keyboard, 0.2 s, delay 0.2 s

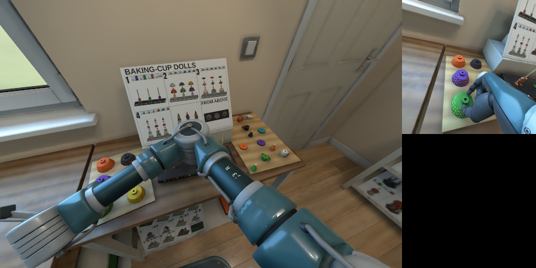R -341 466 165, -34 94 3, 8 0 100, 14, tips 15 27 124, 16 68 125, 7 43 68, -10 41 61, -22 40 55. Base. Head -14 43. Camera 1281, 0 68 73, 100 0 0

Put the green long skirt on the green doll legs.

> z31 thumb 0 -3 0 index 1 3 0 middle -1 0 1 ring 0 0 2
